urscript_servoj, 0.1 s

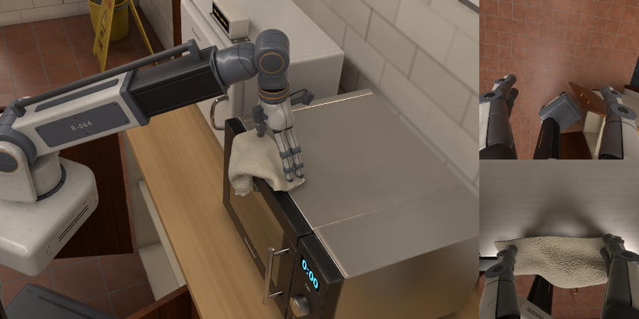R joints 72 115 150 3 -109 61, 231 -682 1208, 8 -9 -99, -66 -75 1, 126, tips 0 -75 146, 12 74 147, -12 74 147. L joints 50 115 192 0 -103 90, 439 635 1224, 13 15 -98, 76 -65 0, 126, tips 0 74 145, 12 -73 147, -12 -73 146. Torso joints 697. Camera -647 -933 1982, 70 27 -66, 39 -92 4
servoj([1.2552, 2.0116, 0.150, 0.0542, -1.8959, 1.0619]) # right
rq_move(0) # right
set_thumb([0.000, -0.075, 0.146]) # right
set_index([0.012, 0.074, 0.147]) # right
set_middle([-0.012, 0.074, 0.147]) # right
servoj([0.8752, 2.0034, 0.192, 0.0028, -1.8003, 1.5654]) # left
rq_move(0) # left
set_thumb([0.000, 0.074, 0.145]) # left
set_index([0.012, -0.073, 0.147]) # left
set_middle([-0.012, -0.073, 0.146]) # left
set_torso([0.697])

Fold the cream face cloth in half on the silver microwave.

servoj([1.2548, 2.0073, 0.148, 0.0443, -1.9011, 1.0846]) # right
rq_move(19) # right
set_thumb([0.000, -0.072, 0.147]) # right
set_middle([-0.012, 0.072, 0.147]) # right
servoj([0.8747, 2.0043, 0.192, 0.0023, -1.8013, 1.5658]) # left
